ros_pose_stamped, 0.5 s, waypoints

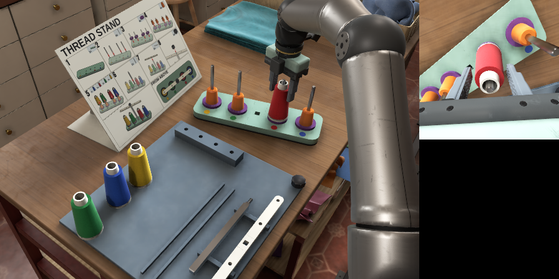R 461 -502 118, -1 0 -100, -97 26 1, 55. Base. Camera 103 335 762, 42 -60 -68, -81 -59 1
pose: {position: {x: 0.4607, y: -0.5020, z: 0.1180}, orientation: {x: 0.610, y: -0.793, z: -0.005, w: 0.003}}
gripper: {position: 0.0549}
base: {forward: 0.0000, left: 0.0000, turn_left: 0.000}

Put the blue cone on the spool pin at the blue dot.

pose: {position: {x: 0.4623, y: -0.5008, z: 0.1320}, orientation: {x: 0.610, y: -0.792, z: -0.005, w: -0.001}}
gripper: {position: 0.0643}
base: {forward: 0.0000, left: 0.0003, turn_left: 0.000}
